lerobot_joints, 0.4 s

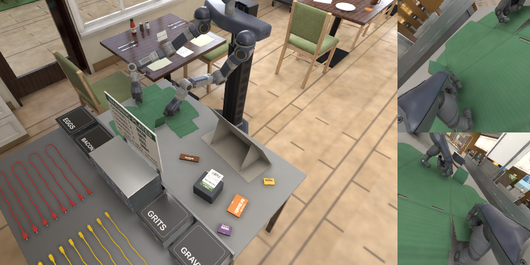R joints 22 60 -42 23 90 -70 -91, 653 -177 787, 9 24 -97, 35 90 26, 32, tips 15 14 108, 16 79 109, 6 43 74, -10 40 66, -22 39 60. L joints -61 33 60 85 -29 -63 0, 547 63 780, 1 0 -100, -100 -1 -1, 32, tips 15 -15 108, 16 -79 109, 6 -44 74, -10 -40 66, -21 -39 60. Torso joints 550. Base. Camera 1173 1198 2035, -40 -53 -75, -80 60 0
{"right_j1.pos": 21.6, "right_j2.pos": 59.8, "right_j3.pos": -42.5, "right_j4.pos": 23.1, "right_j5.pos": 90.3, "right_j6.pos": -70.3, "right_j7.pos": -90.5, "right_grip.pos": 33, "right_thumb_x.pos": 15.1, "right_thumb_y.pos": 14.4, "right_thumb_z.pos": 107.9, "right_index_x.pos": 15.8, "right_index_y.pos": 79.3, "right_index_z.pos": 108.7, "right_middle_x.pos": 6.3, "right_middle_y.pos": 43.2, "right_middle_z.pos": 73.8, "right_ring_x.pos": -9.9, "right_ring_y.pos": 40.2, "right_ring_z.pos": 66.1, "right_little_x.pos": -21.6, "right_little_y.pos": 39.0, "right_little_z.pos": 59.5, "left_j1.pos": -61.3, "left_j2.pos": 32.7, "left_j3.pos": 60.1, "left_j4.pos": 84.6, "left_j5.pos": -28.9, "left_j6.pos": -63.3, "left_j7.pos": 0.4, "left_grip.pos": 33, "left_thumb_x.pos": 15.5, "left_thumb_y.pos": -14.6, "left_thumb_z.pos": 107.6, "left_index_x.pos": 15.6, "left_index_y.pos": -79.1, "left_index_z.pos": 108.5, "left_middle_x.pos": 6.1, "left_middle_y.pos": -43.6, "left_middle_z.pos": 74.3, "left_ring_x.pos": -9.8, "left_ring_y.pos": -40.0, "left_ring_z.pos": 66.1, "left_little_x.pos": -21.3, "left_little_y.pos": -39.1, "left_little_z.pos": 59.8, "t1.pos": 550.5, "forward.pos": 0.0, "left.pos": 0.0, "turn_left.pos": 0.0}

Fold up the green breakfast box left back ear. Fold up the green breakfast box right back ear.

{"right_j1.pos": 22.0, "right_j2.pos": 59.9, "right_j3.pos": -45.4, "right_j4.pos": 27.0, "right_j5.pos": 91.5, "right_j6.pos": -69.4, "right_j7.pos": -86.5, "right_grip.pos": 33, "right_thumb_x.pos": 15.0, "right_thumb_y.pos": 14.2, "right_thumb_z.pos": 107.9, "right_index_x.pos": 15.3, "right_index_y.pos": 79.7, "right_index_z.pos": 108.5, "right_middle_x.pos": 5.6, "right_middle_y.pos": 43.2, "right_middle_z.pos": 73.9, "right_ring_x.pos": -9.9, "right_ring_y.pos": 40.2, "right_ring_z.pos": 66.2, "right_little_x.pos": -21.4, "right_little_y.pos": 39.0, "right_little_z.pos": 59.6, "left_j1.pos": -61.4, "left_j2.pos": 32.3, "left_j3.pos": 60.3, "left_j4.pos": 84.1, "left_j5.pos": -28.8, "left_j6.pos": -62.9, "left_j7.pos": 0.7, "left_grip.pos": 34, "left_thumb_x.pos": 15.5, "left_thumb_y.pos": -13.8, "left_thumb_z.pos": 109.6, "left_index_x.pos": 15.7, "left_index_y.pos": -79.6, "left_index_z.pos": 109.4, "left_middle_x.pos": 6.1, "left_middle_y.pos": -43.7, "left_middle_z.pos": 74.4, "left_ring_x.pos": -9.9, "left_ring_y.pos": -40.0, "left_ring_z.pos": 66.1, "left_little_x.pos": -21.1, "left_little_y.pos": -39.1, "left_little_z.pos": 59.8, "t1.pos": 550.6, "forward.pos": -0.2, "left.pos": 0.0, "turn_left.pos": 0.0}
